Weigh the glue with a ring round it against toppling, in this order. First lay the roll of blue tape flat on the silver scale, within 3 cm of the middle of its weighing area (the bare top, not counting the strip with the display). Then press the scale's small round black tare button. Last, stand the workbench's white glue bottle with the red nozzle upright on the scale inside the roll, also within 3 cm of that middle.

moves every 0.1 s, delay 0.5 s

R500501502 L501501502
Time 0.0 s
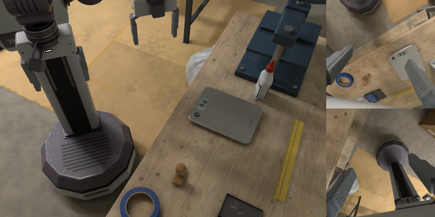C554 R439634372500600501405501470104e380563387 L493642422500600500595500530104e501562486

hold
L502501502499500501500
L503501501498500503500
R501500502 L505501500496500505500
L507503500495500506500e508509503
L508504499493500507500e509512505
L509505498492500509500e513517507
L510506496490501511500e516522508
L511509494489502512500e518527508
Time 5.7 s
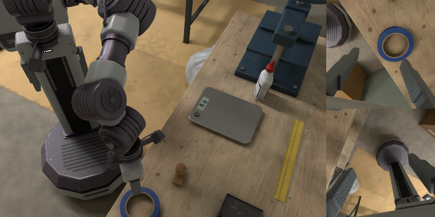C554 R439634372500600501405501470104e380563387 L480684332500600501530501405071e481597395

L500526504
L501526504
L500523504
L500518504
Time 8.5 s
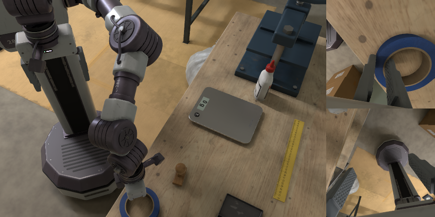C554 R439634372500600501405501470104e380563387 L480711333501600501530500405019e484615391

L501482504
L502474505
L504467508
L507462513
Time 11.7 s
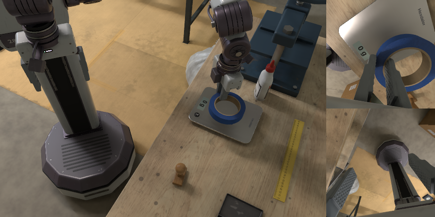C554 R439634372500600501405501470104e380563387 L549691407500600501530501405018e528607463

Le500504491
L501501502
hold
hold
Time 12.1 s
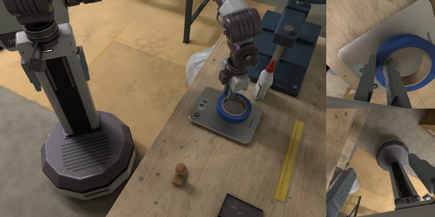C554 R439634372500600501405501470104e379563387 L555702412500600501530501405018e529612464

L500500501
hold
L500500501
L499500501
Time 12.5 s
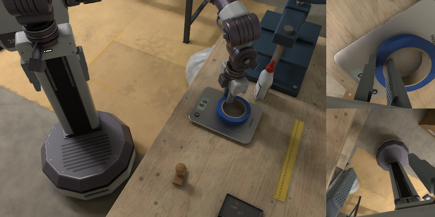C554 R439634372500600501405501470104e380563387 L555703412500600501530501405018e529613464

hold
L500500501
hold
hold
L501503502
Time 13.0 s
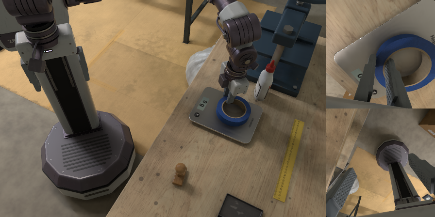C554 R439634372500600501405501470104e380563387 L555703412500600501530501405018e529613464

L501507503
L501508503
L500507502
hold
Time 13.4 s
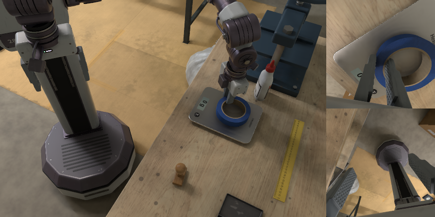C554 R439634372500600501405501470104e380563387 L555703412500600501530501405018e529613464

hold
hold
L501501502500500500526
hold
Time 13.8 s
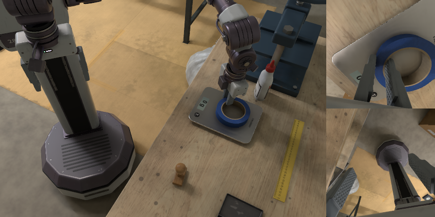C554 R439634372500600501405501470104e380563387 L555706412500600501530501405018e529614464

hold
hold
hold
hold
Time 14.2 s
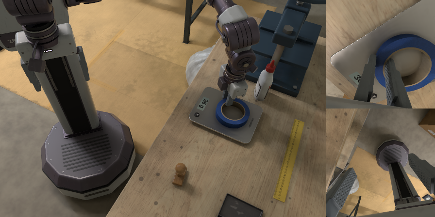C554 R439634372500600501405501470104e380563387 L555707412500600501530501405018e529615464

L500499502
L500496501
L501493501
L501488501
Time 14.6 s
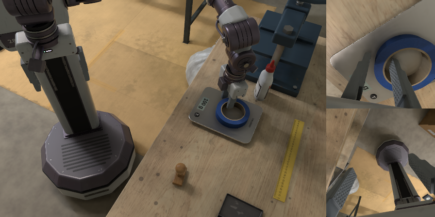C554 R439634372500600501405501470104e380563387 L555707412500600501530501405044e529615464

L500483502
L500481501
L500483502
L501487502
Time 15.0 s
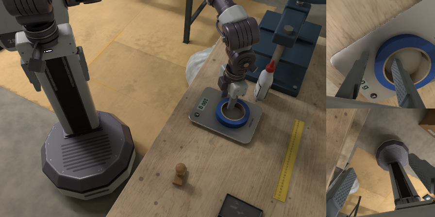C554 R439634372500600501405501470104e380563387 L555706412500600501530500405044e529614464

L501492502
L501497502
hold
hold
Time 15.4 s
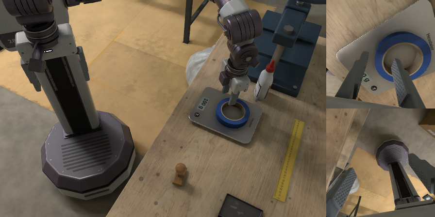C554 R439634372500600501405501470104e380563387 L555698412500600501530500405044e529612465

hold
hold
hold
L500501503
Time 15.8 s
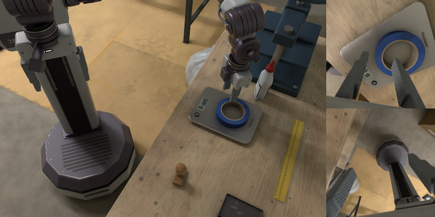C554 R439634372500600501405501470104e380563387 L555695412500600501530501405044e529611465

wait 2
L501500502
hold
L500500501500500500495
L497499500500502500500
L493498499500504500485
L488498497499506500500
L482498495499509500475
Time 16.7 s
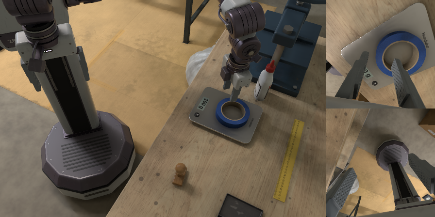C554 R439634372500600501405501470104e380563387 L555695412500600501530501405044e529611465

L476498493500512500500
L471498491500514500477
R500501502 L470502489500515501500
L471506489500516501500
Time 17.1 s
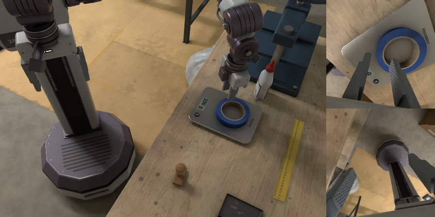C554 R439634372500600501405501470104e380563387 L552695411501600500525500403028e529611465

L472511489500516501500
L474516492500515501500
L481517494500510501500
L489516497
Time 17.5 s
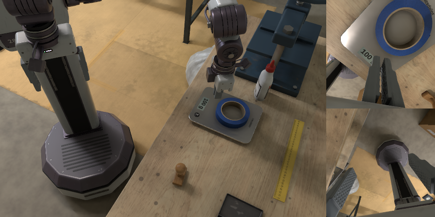C554 R439634372500600501405501470104e380563387 L541694406501600500505500400000e529610465

L495513499499501500500
L498509500
L500504501
hold
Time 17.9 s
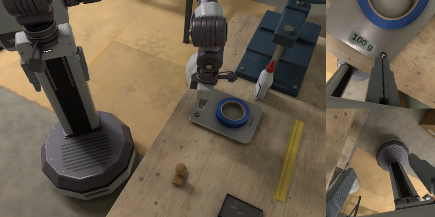C554 R439634372500600501405501470104e380563387 L530700402501600501484501401000e528611460

hold
hold
hold
hold
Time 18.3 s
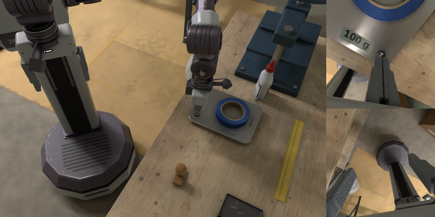C554 R439634372500600501405501470104e380563387 L528704401501600500483500401000e528612459

L501500501
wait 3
L500502502
L500503502
L501505502
L501507503
L500509503
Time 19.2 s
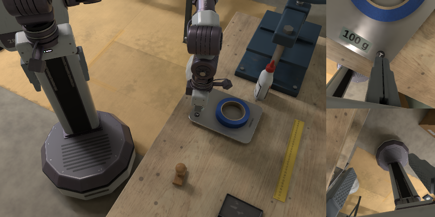C554 R439634372500600501405501470104e380563387 L528704401501600500483500401000e528612459

L500508502
L501506502
L501504502
hold
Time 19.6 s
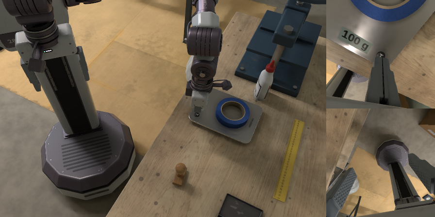C554 R439634372500600501405501470104e380563387 L528706401501600500483500401000e529613459

hold
hold
L500498501
L500495502
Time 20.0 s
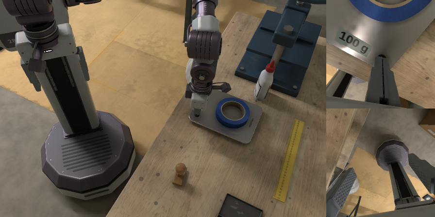C554 R439634372500600501405501470104e380563387 L528709401501600500483500401000e529614458

L500492502e497492489
L500489502
L500487502
L500488502
L501492501
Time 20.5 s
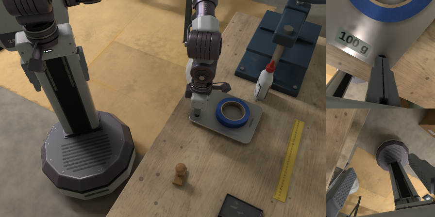C554 R439634372500600501405501470104e380563387 L528708401501600500483500401000e529614459

L501495501
hold
hold
hold
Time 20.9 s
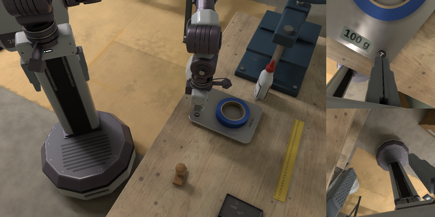C554 R439634372500600501405501470104e380563387 L528703401501600500483500401000e528611460

L501502502
L501504502
L501506501
L500509501
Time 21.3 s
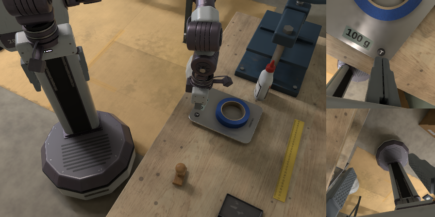C554 R439634372500600501405501470104e380563387 L528701401501600500483500401000e528611460

L500512502
L500514503
L501514501
L501515501
L501512501
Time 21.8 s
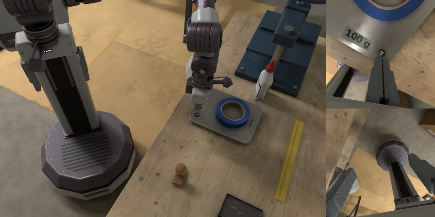C554 R439634372500600501405501470104e380563387 L528703401501600500483500401000e528612459

L500509501
L500506501
L500505502e499506490
hold
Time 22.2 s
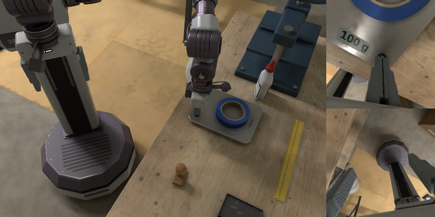C554 R439634372500600501405501470104e380563387 L528709401501600500483500401000e528614458

hold
hold
L500502502
L500498502
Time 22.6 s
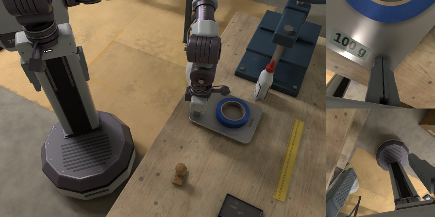C554 R438634372500600501405501470104e380563387 L528712401501600500483500401000e529616457

L500490502
L500483502
L501480502
L501482502
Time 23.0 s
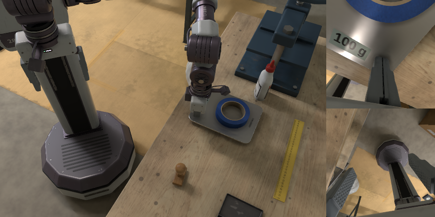C554 R439634372500600501405501470104e380563387 L528712401501600500484500401000e529616457

L501487502
L501493502
hold
L500499502
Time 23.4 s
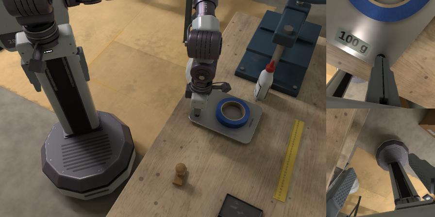C554 R439634372500600501405501470104e380563387 L528706401501600500483500401000e529614459

L500500502
hold
hold
hold
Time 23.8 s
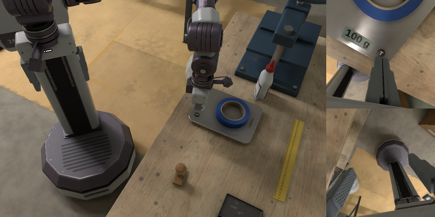C554 R439634372500600501405501470104e380563387 L528702401501600500484500401000e529613460

hold
hold
hold
hold
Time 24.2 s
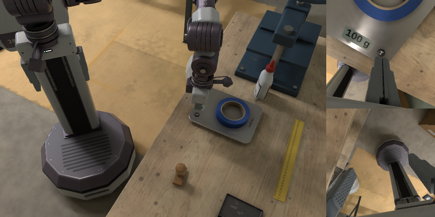C554 R439634372500600501405501470104e380563387 L528702401501600500483500401000e529613460

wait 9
L502500502499500500500
L504499502497500501500
L508498504496500501500
L511498506496500500500
L514498508497500500500
L517497509497500498500
L520497509496499493500
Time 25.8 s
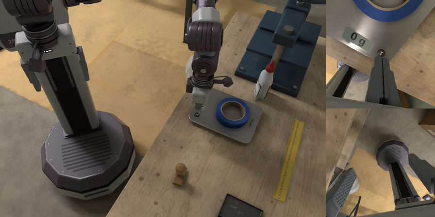C554 R439634372500600501405501470104e380563387 L529701401500600498483498401000e529613461

L522497510495499488514
L523496511495498486507
L523496511495498485512
L521497510496498485500
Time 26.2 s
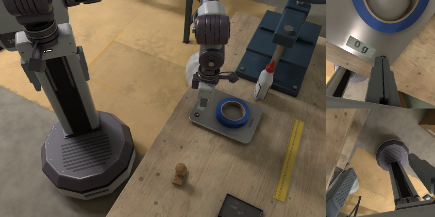C554 R439634372500600501405501470104e380563387 L535700404501600493483493402000e529615468

L521496511496498485520
L521495512496498485500
L521496514497499485515
L521495514498499485500
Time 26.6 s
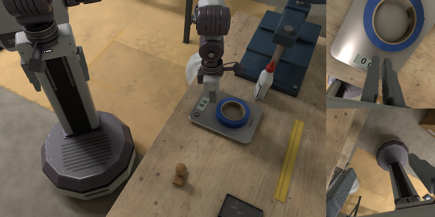C554 R439634372500600501405501470104e380563387 L544698407520597486484490402006e529619477

L520495514498498485517
L519495514498498485500
L519495515498498485517
L519494515499498485500
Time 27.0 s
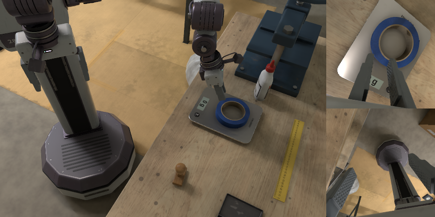C554 R439634372500600501405501470104e380563387 L553696412542589482484488402030e529623484

L520494515499498485516
L520495514499499485500
L519496515500499484517
L518496516500499484500
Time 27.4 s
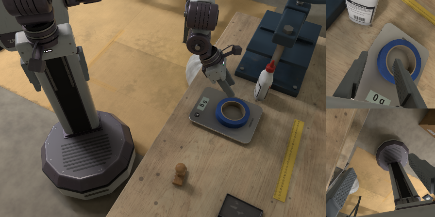C554 R439634372500600501405501470104e380563387 L561694418561577481484489402052e527627490

L518495515500499485513e498500506
L516497514501499487500
L513499512502499490504
L510499509502500493500
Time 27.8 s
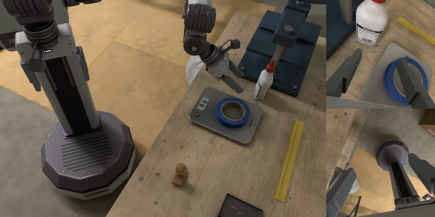C554 R439634372500600501405501470104e380563387 L569691423577561483484492402073e526630495

L507500507502500495500
hold
hold
L502502502
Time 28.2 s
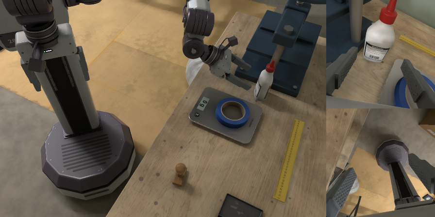C554 R439634372500600501405501470104e380563387 L575689428588546485485497401088e524631501

hold
hold
hold
L502502503
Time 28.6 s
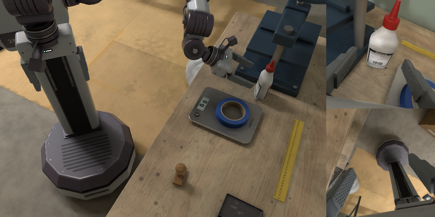C554 R439634372500600501405501470104e380563387 L577689430590542486485500401088e523631502

hold
L503503503
hold
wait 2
L503503502500501500497
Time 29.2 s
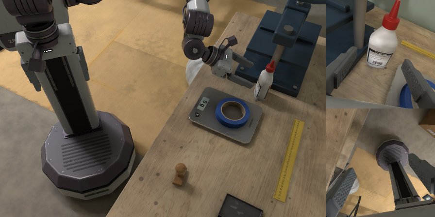C554 R439634372500600501405501470104e380563387 L577689430590542486485500401088e523631503

L505503502500501500490
L509504501
L512506500500500500494
L514508499
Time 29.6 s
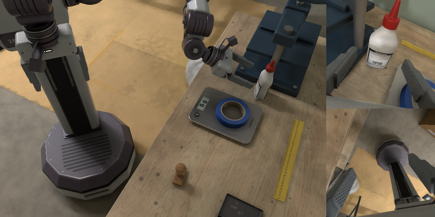C554 R439634372500600501405501470104e380563387 L577689430590542486485500401088e523631503

L516508499
L517508499
L516508499
L516508499
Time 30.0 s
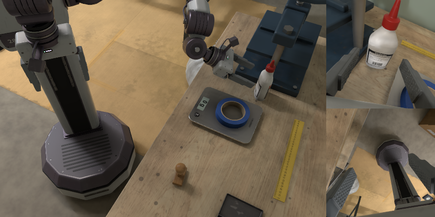C554 R439634372500600501405501470104e380563387 L579690429590542486484500401077e523630503

L515508499
L513507499
L511506500
L508504501
